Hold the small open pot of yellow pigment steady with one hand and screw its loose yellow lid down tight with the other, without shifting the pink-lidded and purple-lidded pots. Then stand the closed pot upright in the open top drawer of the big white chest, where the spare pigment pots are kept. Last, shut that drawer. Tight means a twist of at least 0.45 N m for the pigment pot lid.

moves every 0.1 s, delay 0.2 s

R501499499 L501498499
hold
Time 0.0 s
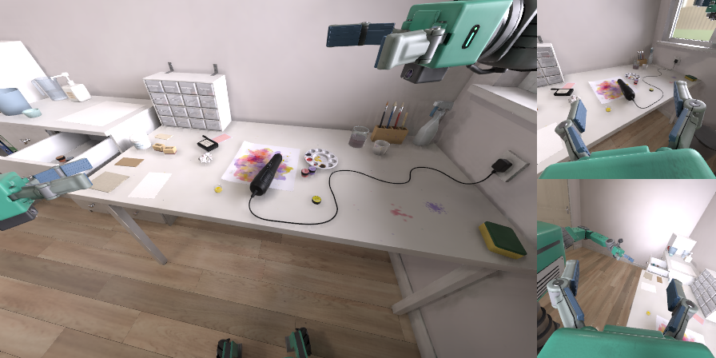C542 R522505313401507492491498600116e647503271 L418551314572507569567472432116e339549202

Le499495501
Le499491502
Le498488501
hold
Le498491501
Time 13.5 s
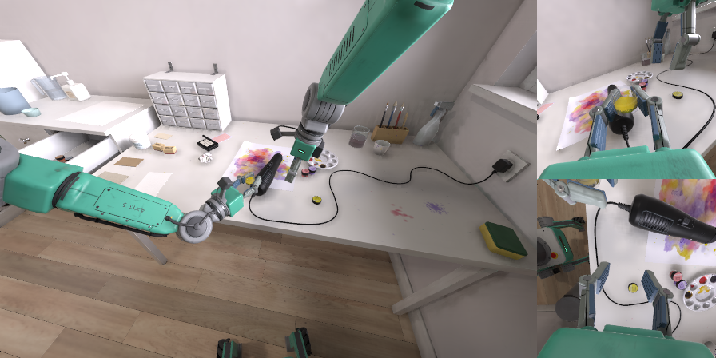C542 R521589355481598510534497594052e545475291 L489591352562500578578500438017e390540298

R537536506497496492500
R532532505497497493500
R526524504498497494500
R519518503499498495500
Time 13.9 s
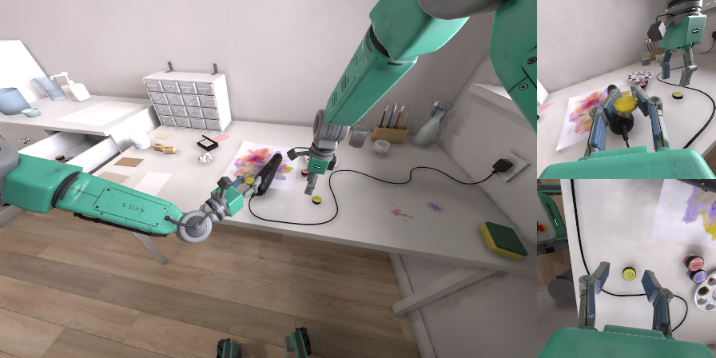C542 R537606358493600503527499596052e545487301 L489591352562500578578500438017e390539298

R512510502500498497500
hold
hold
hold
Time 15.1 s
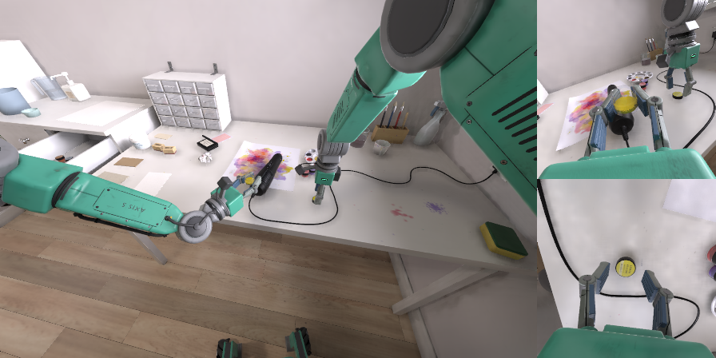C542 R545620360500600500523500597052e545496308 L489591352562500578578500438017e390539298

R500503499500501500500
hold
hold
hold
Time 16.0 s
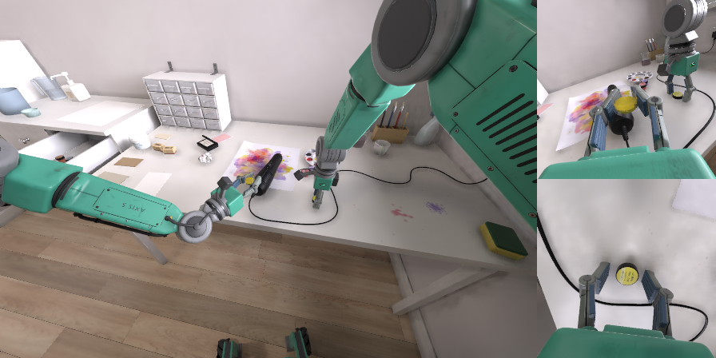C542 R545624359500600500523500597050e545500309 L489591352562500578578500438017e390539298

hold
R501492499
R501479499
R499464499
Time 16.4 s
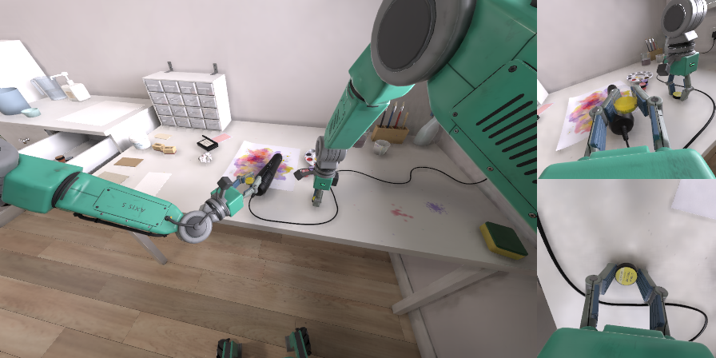C542 R545624359500600500523500597033e545500309 L489591352562500578578500438017e390539298

R497453498
R490450497500488500500
R479452495500466500500e506473483
R469457493499449500500
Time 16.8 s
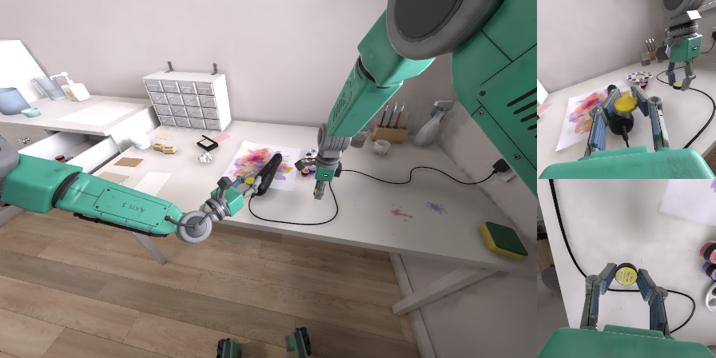C542 R544611359500600500523500597033e544491304 L489591352562500578578500438017e390539298

R462464491499444500500
R457468491500443500500
R455470491500443500500
R455471490500443500500
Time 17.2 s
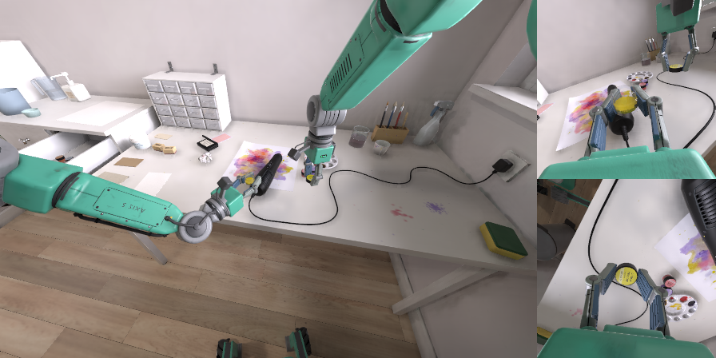C542 R532594357500600500463500593033e546480297 L489591352562500578578500438017e390540298

R454474490500443501500
R452479490500443501500
R450485489500443500500
R453492489500443500500e497516514
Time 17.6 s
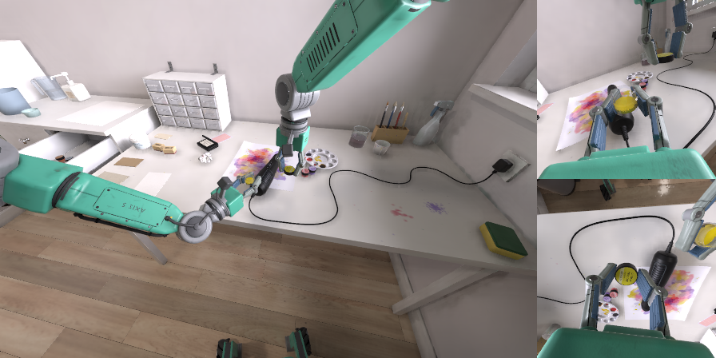C542 R513582353501600500406500535033e547477293 L489591352562500578578500438017e390540298

R458499491500444501500
R467503493499444501500
R476503494500443501500
R486501496500455501500
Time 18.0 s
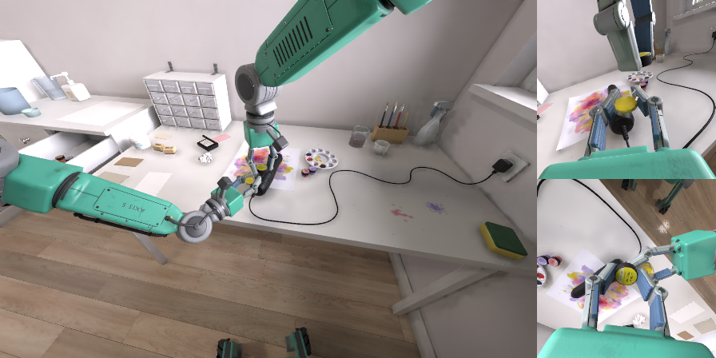C542 R494579349501600501411501455033e546481297 L489591352562500578578500438017e390540298

R494499497500477500500
hold
R501499499
hold
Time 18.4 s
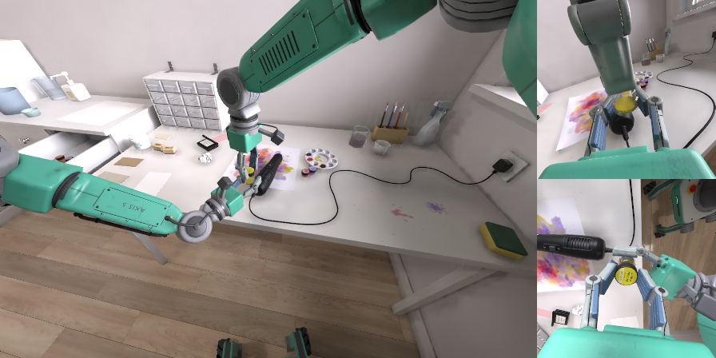C542 R486580348500600500453500412033e546486301 L489591352562500578578500438017e390539298

hold
hold
R502499498
hold
hold
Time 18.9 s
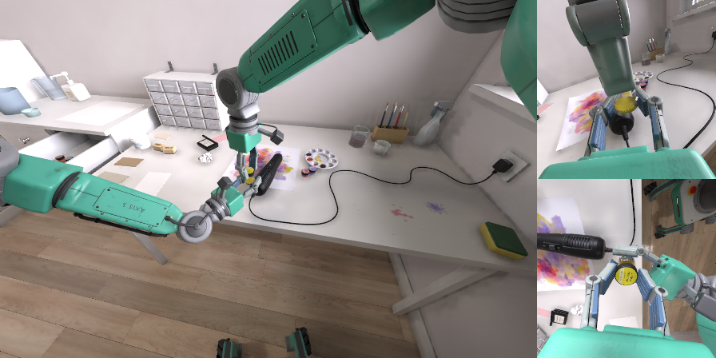C542 R486580348500600500453500412033e546486301 L489591352562500578578500438017e390539298

hold
R502500499500500501500
R502503499
R502506499
R502507499
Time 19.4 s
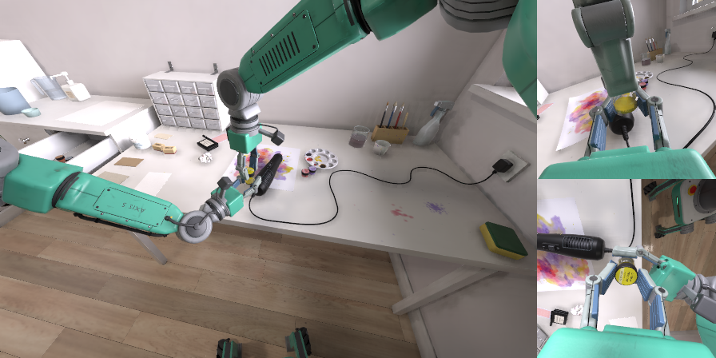C542 R487580348500600500453500412033e547486301 L489591352562500578578500438017e390539298

R502506499
R501504499
hold
hold
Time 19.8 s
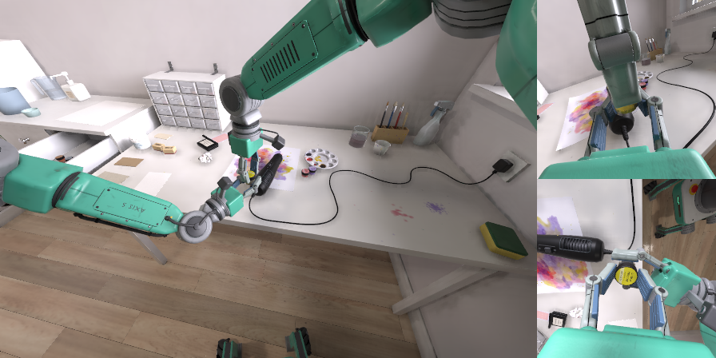C542 R487583348500600500453500412033e546487302 L489591352562500578578500438017e390540298

hold
hold
hold
R501499499500523500500
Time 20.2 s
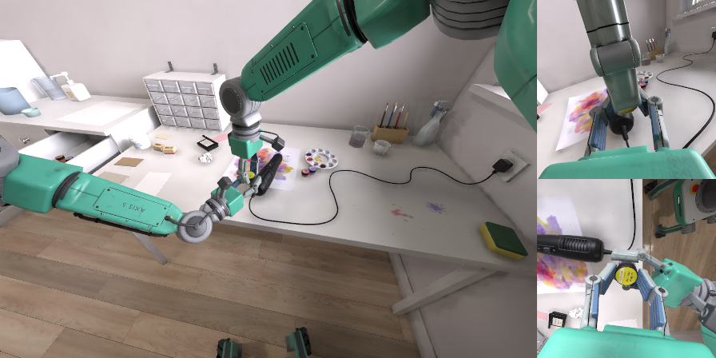C542 R487584348500600500453500412033e546488302 L489591352562500578578500438017e390539298

R501500499500546500500
R501500498500557500500
R501499498500557499500e482498490
R502499499500558499500e490501496
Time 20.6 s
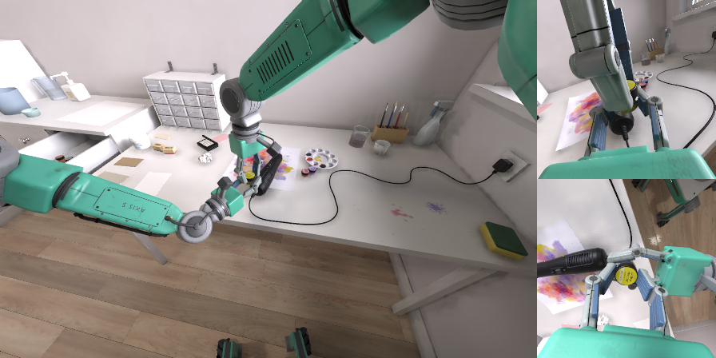C542 R487584348499600500421499439033e543486300 L489592352562500578578500438017e390540298

R502500500500558499500e496504501
R502500500500558499500e497504501
R502500499500557499500e497503501
R502499499500557499500e498503501
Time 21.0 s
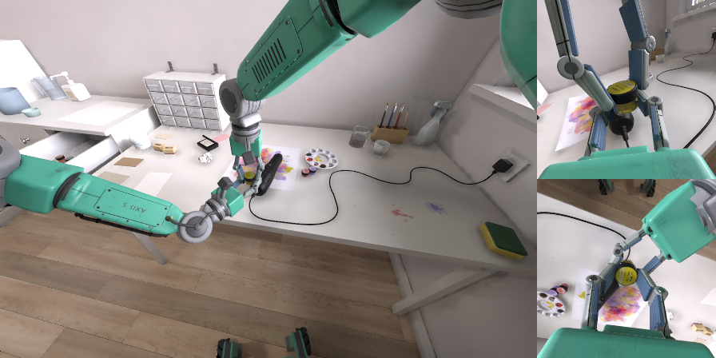C542 R487584348500600500401500517033e539485297 L490591352562499578578500438017e390540298

R502499499500558499500e499504503
R502500499500558499500e500505503
R502500499500558499500e500505503
R502500499500558499500
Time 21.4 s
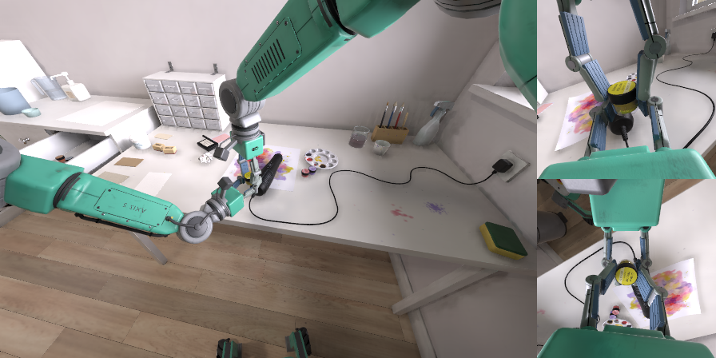C542 R487585348500600500446500584033e538485297 L490592352562499578578499438017e390540298

R502499499500554499500e489502496
R502499498500535499500
hold
hold
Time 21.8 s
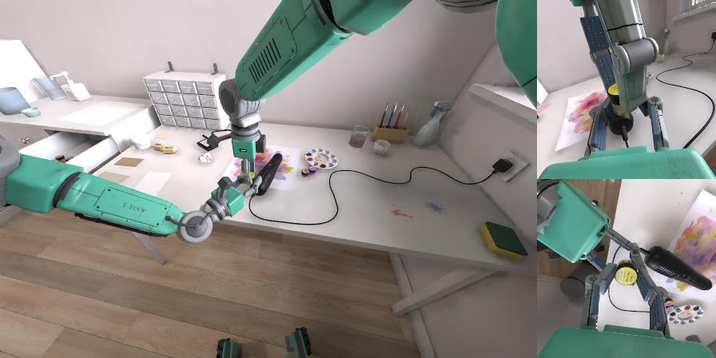C542 R487585348500600500520500598033e536484295 L490591352562499578578500438017e390540298

hold
R501498499500500500500
hold
hold
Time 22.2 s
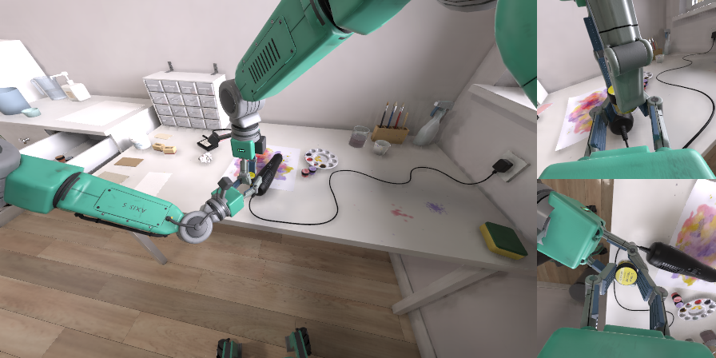C542 R487585348500600500525500597033e536484295 L490591352562500578578500438017e390540298

hold
R501498499500500500500
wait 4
R501499499500500500514
R501499499500500500511
hold
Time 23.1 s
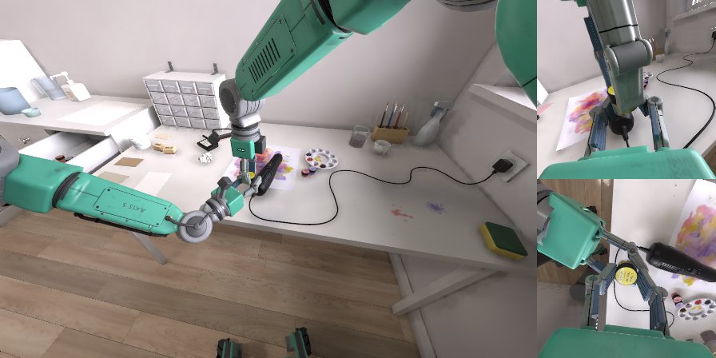C542 R486584348500600500526500597033e536484295 L489591352562500578578500438017e390540298

R502498499
hold
hold
R501499499500488499500
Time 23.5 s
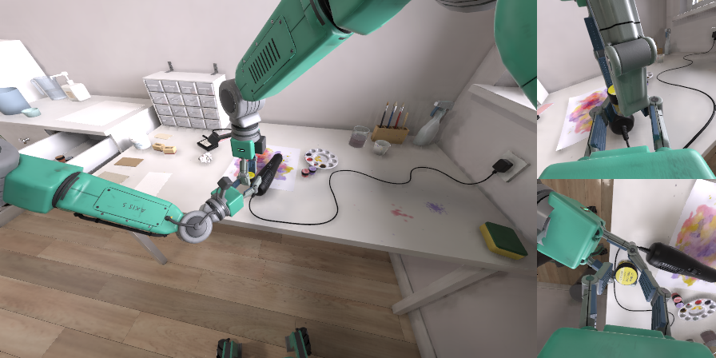C542 R487585348500600500526500597044e536484295 L489591352562500578578500438017e390540298

R502500498500467499500
R502500498500453500500
R502499499500448500500e520510518
R502498499500447500500
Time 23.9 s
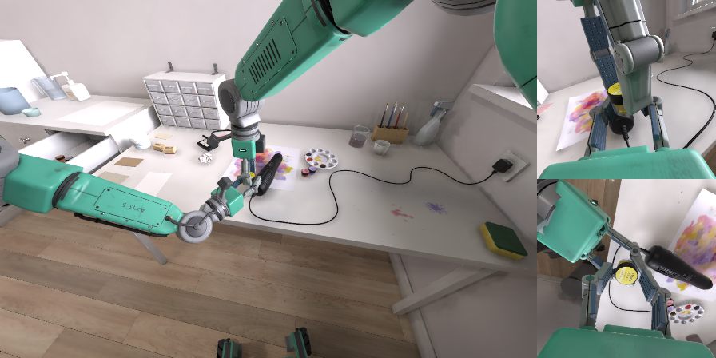C542 R487585348501600500505500600044e537485296 L489591352562500578578500438017e390540298

R501498499500447500500
R501499499500447500500
R501499499500447500500e516514515
R501498499500446500500
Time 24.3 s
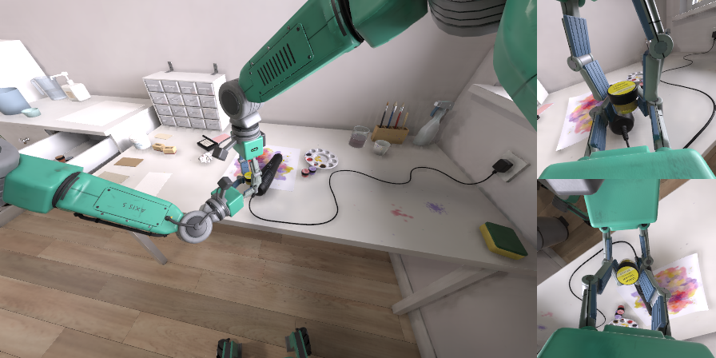C542 R487585348501600501435500576044e545487302 L489591352562500578578500438017e390540298

R501498499500447500500
R501499499500447500500e513516514
R501499499500447500500
R501499499500447500500
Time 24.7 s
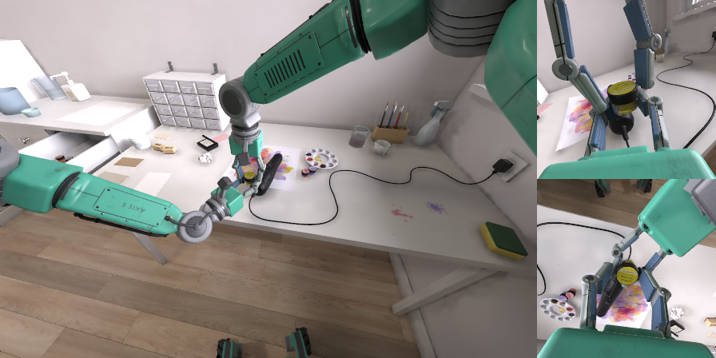C542 R487585348500600501400500509044e551492307 L489591352562500578578500438017e390540298

R501498499500447500500e511517511
R501498498500447500500
R501499499500447500500
R501499499500447500500e507517509
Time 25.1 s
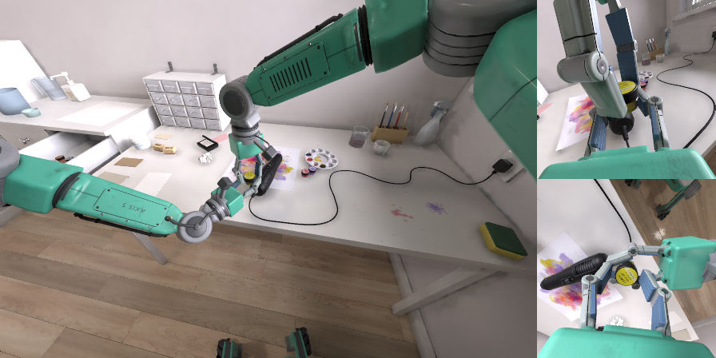C542 R487585348500600501416500446044e557497311 L489592352562500578578500438017e390540298

R501498499500447500500
R501499499500447500500
R501498499500447500500e506516507
R501499499500458501500
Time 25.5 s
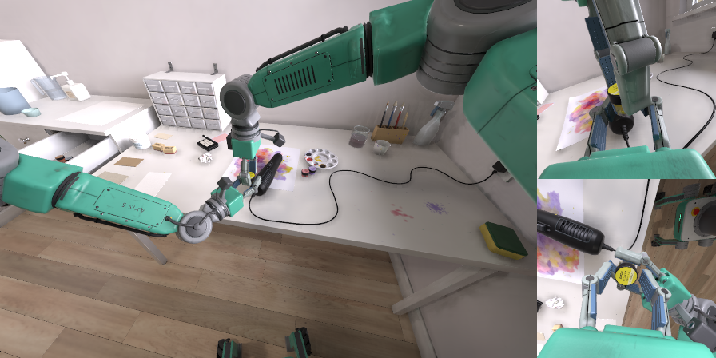C542 R487585348500600500487500401044e560503314 L489591352562500578578500438017e390539298

R501499499500478500500
R501499499500494500500
hold
R501498499
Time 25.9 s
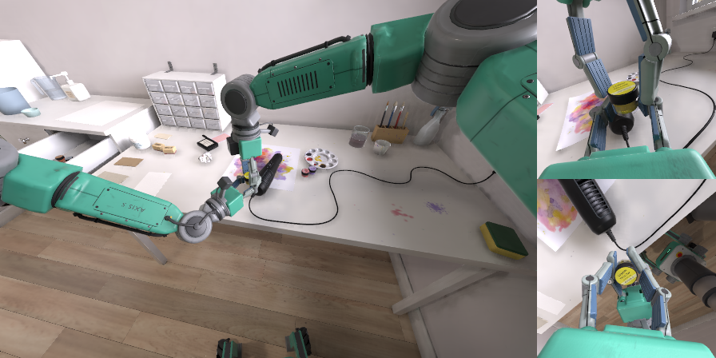C542 R487585348500600500542500409044e562506316 L489591352562500578578500438017e390539298

hold
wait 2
R501498499
hold
hold
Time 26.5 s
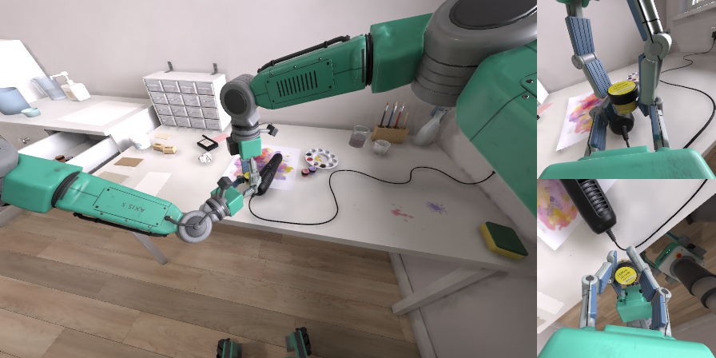C542 R487584348500600500543500410044e562506316 L489591352562500578578500438017e390539298

R501498499500500500460
R501498499500500500460
R500498499500500500460
hold
R501499498500500500466
hold
R501499498500511500500
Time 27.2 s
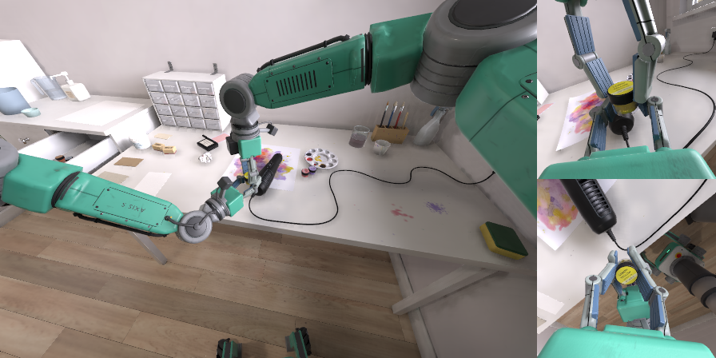C542 R486584348500600499543499409034e562506316 L489591352562500578578500438017e390539298

R501499499500530500500
R501499499500545500500e494493497
R501498498500550500500
R501499498500551500500e492491495
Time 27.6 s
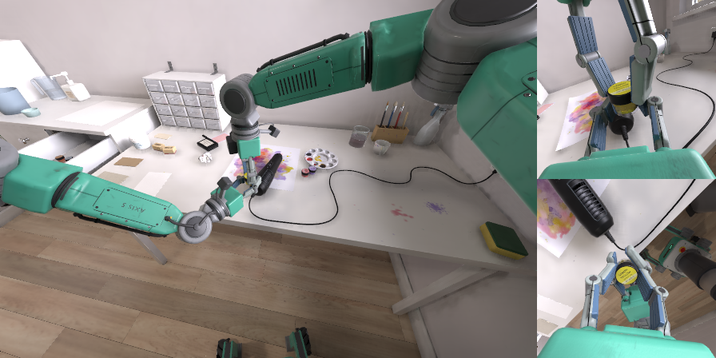C542 R486584348500600499525500403033e561505315 L489591352562500578578500438017e390540298

R501499498500551499500
R501499499500551499500e490492494
R501498499500551499500
R501499499500551500500
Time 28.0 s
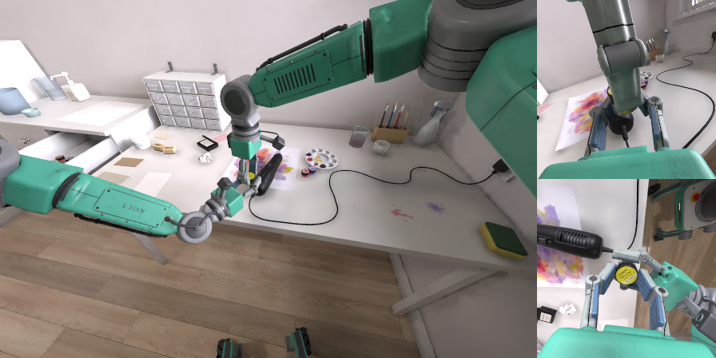C542 R486585348499600500454499411033e559500313 L489591352562499578578500438017e390540298

R501499499500551499500e488491492
R501499498500551499500
R501499499500551499500
R502499498500551499500e486493492
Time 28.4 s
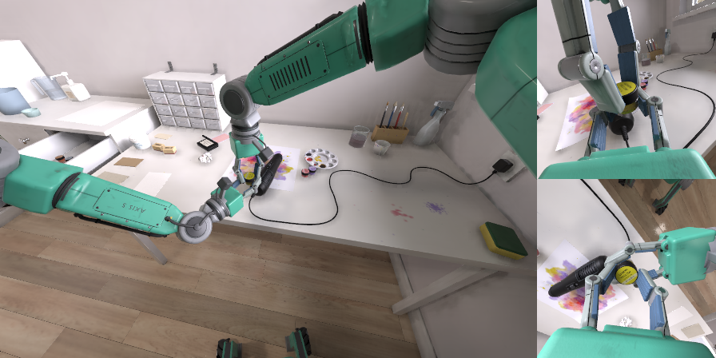C542 R486585348499600500406499465033e555495310 L489591352562499578578500438017e390540298

R502499498500550499500
R502499499500550499500
R502499499499551499500
R501499499499544499500e485498493
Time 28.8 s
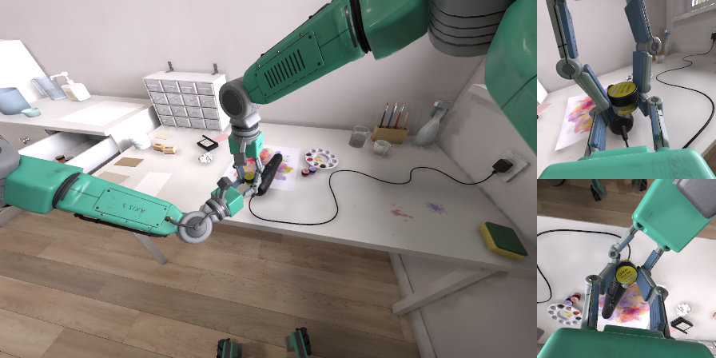C542 R486585348499600501407499536033e550490305 L489591352562499578578499438017e390540298

R502499499499533499500
R502499499499524498500
R502499499499521499500
R502499499499520499500
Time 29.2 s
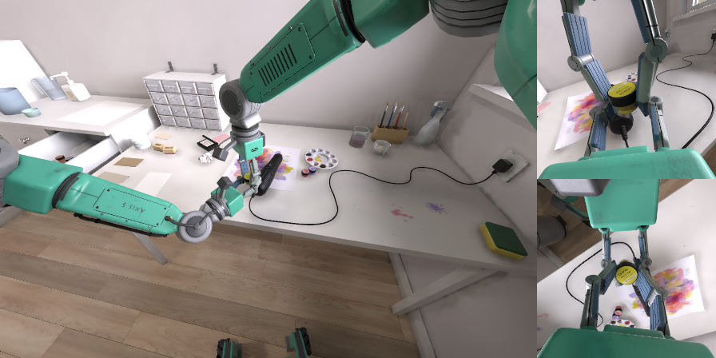C542 R486585348499600501445499583033e545487301 L489591352562500578578499438017e390540298

R503499500499521499500
R503499500500521499500e494503499
R502499500500521500500
R501499500501517501500
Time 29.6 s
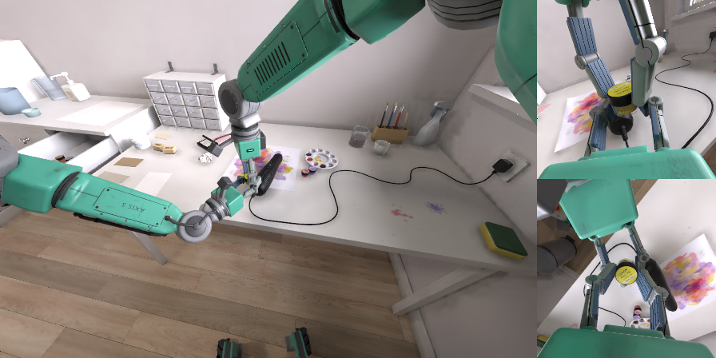C542 R487585348500600500466500594034e541486299 L490591352563500577577500437017e390539298

hold
R502499500500504500500
R502499500
hold
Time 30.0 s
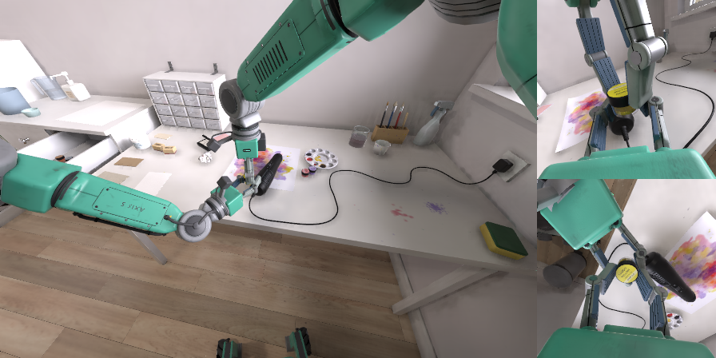C542 R487585348500600500491500600033e540485298 L489591352563500577577500437017e390539298

L501498498500498500537
hold
hold
hold
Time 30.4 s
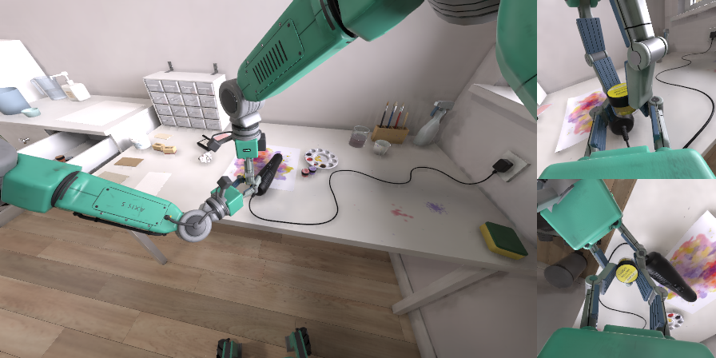C542 R487585348500600499491501600033e540486298 L489591352563500577577500437016e390539298

hold
L501499499
R502495500 L497499494
R503490501 L489499485
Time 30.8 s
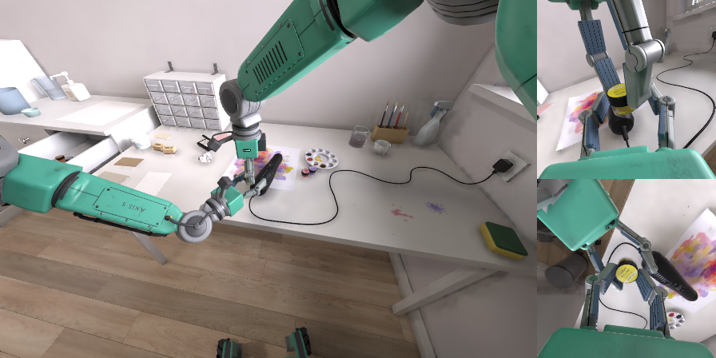C542 R487585348501600500493500600033e540486298 L489591352562500578578500438055e390539298

R505483502 L480498478498500502500
R509479502 L472497475493500506500
R514479500500501500500 L469496477489500509500
R519484496500504500500 L470495481487500510500
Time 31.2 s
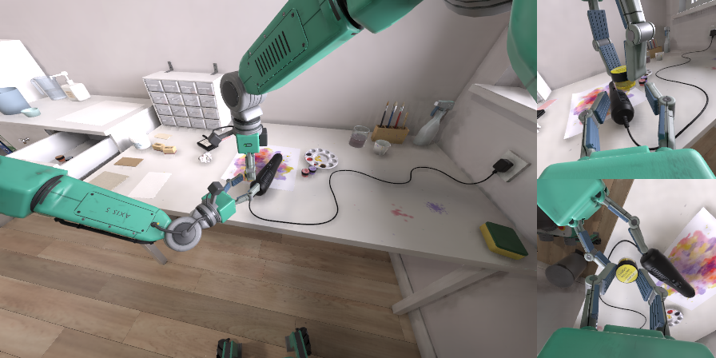C542 R488581349500600500492500600033e541484297 L483591346562503578579500438055e385538295

R523488494500506500500 L471496485487500511500
R524490492500507500500 L472496487486499511500
R523491493500507500500 L474496487487499510500
R520492494500507500500e512492497 L478496488488500509500e500456484
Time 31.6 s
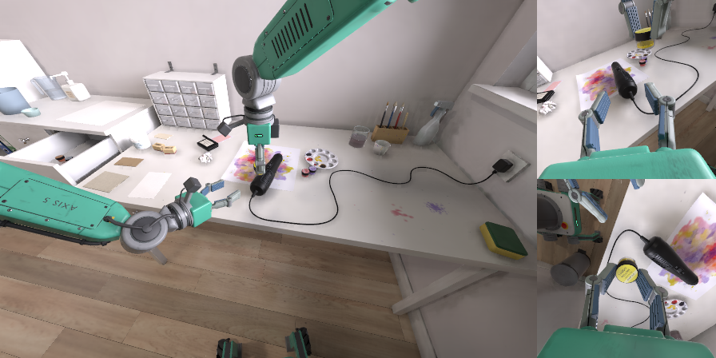C542 R496575348500600500498500600033e546478294 L470590338560525576579501438055e375523287

R517494495500507500500 L482497491490500508500e507459488
R513495496500507500500 L487497494493499507500e510467492
R508497497500505499500 L492498496495499504500e507480495
R503497498 L496499498e504491498
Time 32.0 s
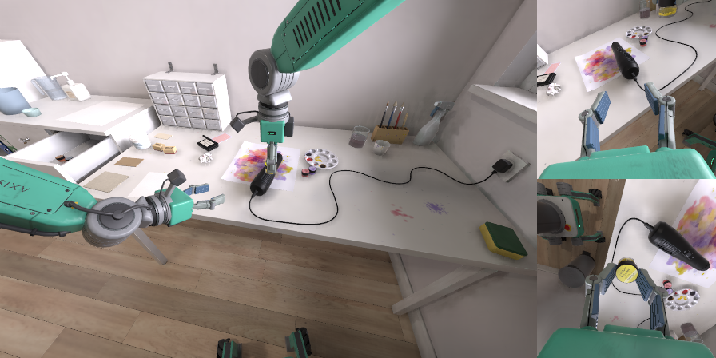C542 R504572346500600500509500600033e551473292 L461589334555543571579500439055e374506281

R501498499500501500500 Le502498501
hold
hold
hold
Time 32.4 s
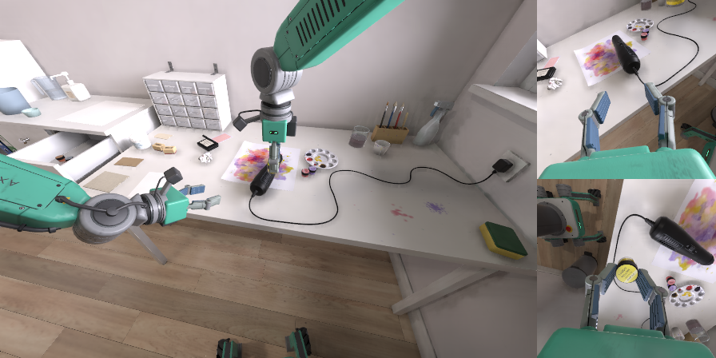C542 R505572346501600500512500599033e552472291 L459590334554547570579500439055e376501279

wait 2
B501502500
B501506499
L501498499 B502510498
B503515498
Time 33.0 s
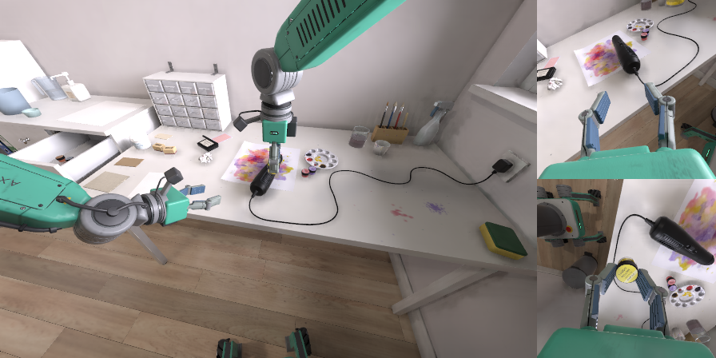C542 R505572346501600500512500599033e552472291 L459590334554547570579500439055e376501279

B505519497
B505523496
B506527496
B507531496
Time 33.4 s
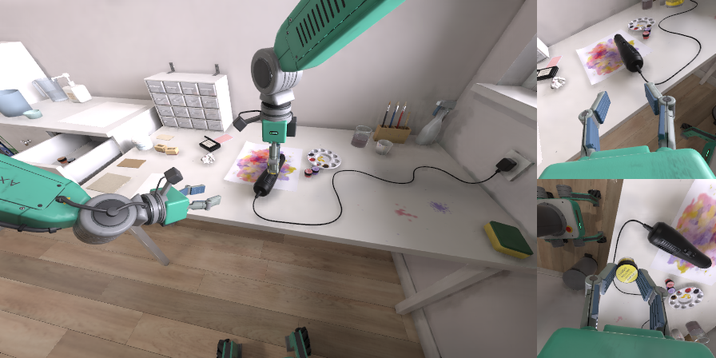C542 R504572346500600500512500599033e550472291 L459589334554547570579500439055e375501279

B509535495
B509538494
B510542493
B511545493
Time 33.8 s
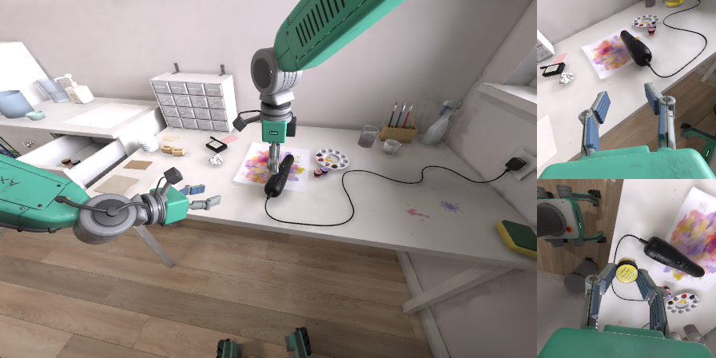C542 R504572346500600500512500599033e551472291 L459589334554547570579500439055e375501279

B512549492
B512553492
B513556491
B514558491
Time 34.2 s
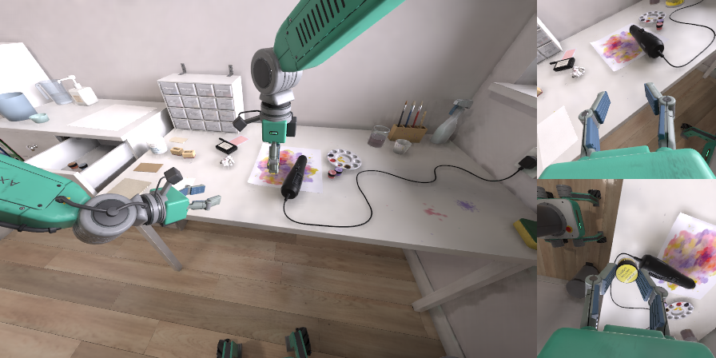C542 R504572346500600500512500599033e551472291 L459589334554547570579500439055e375501279

B515561491
B515564490
B516567489
B517568489
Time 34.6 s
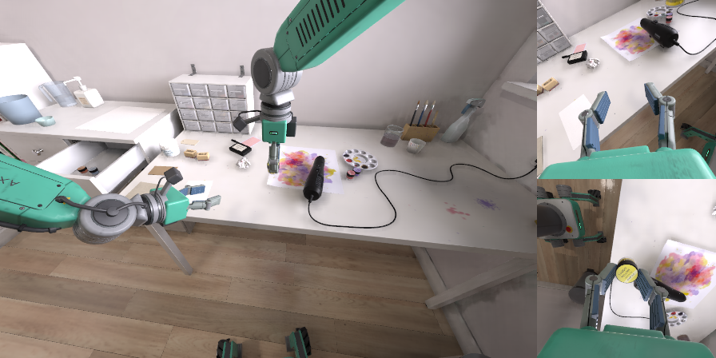C542 R504572346500600500512500599033e551472291 L459589334554547570579500439055e375501279

B517570490
B517572489
B517573489
B518574489
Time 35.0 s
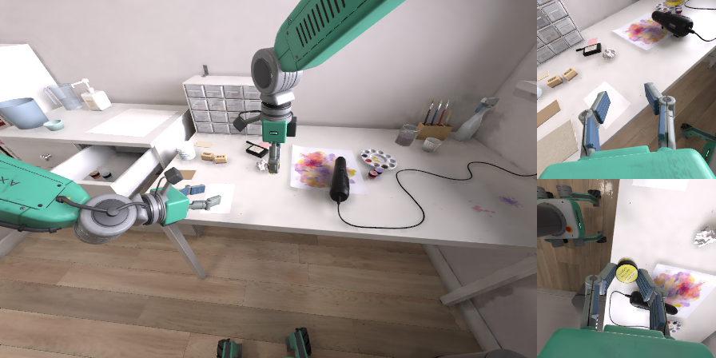C542 R504572346500600500512500599033e551472291 L459589334554547570579500439055e375501279

B518575488
B519577488
B519578488
B519577488
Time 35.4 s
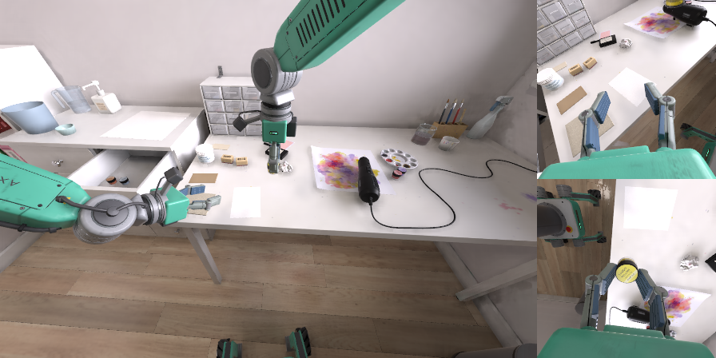C542 R504572346501600500512500599033e551472291 L459589334554547570579500439055e376501279

B519577488
B519577488
B518577488
B518576488
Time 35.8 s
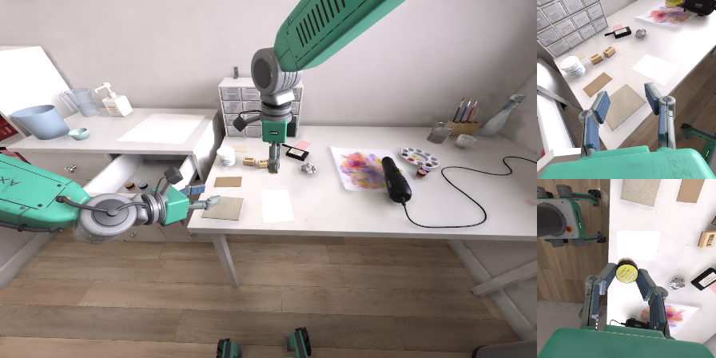C542 R504572346501600500512500599033e552472291 L459589334554547570579500439055e376501279

B518575489
B518574489
B517573489
B517571489
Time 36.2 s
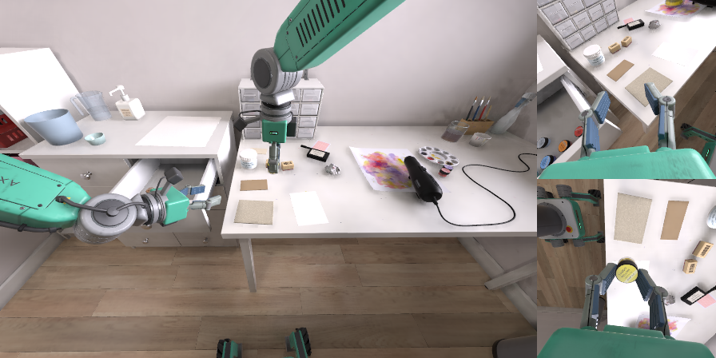C542 R504572346501600500512500599033e552472291 L459589334554547570579500439055e376501279

B517569489
B517567489
B516565490
B515563490
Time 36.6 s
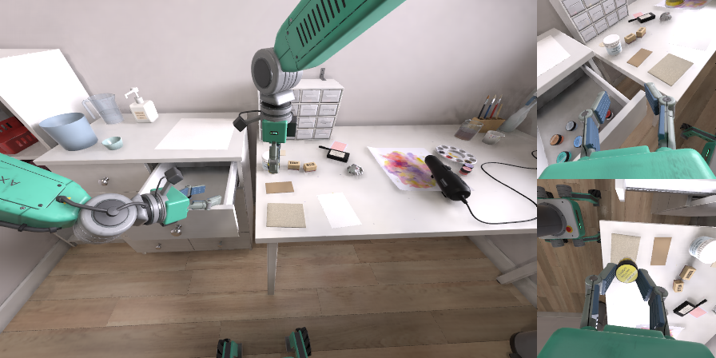C542 R505572346501600500512500599033e552472291 L459589334554547570579500439055e376501279

B514560491
B513557491
B513554492
B512551492
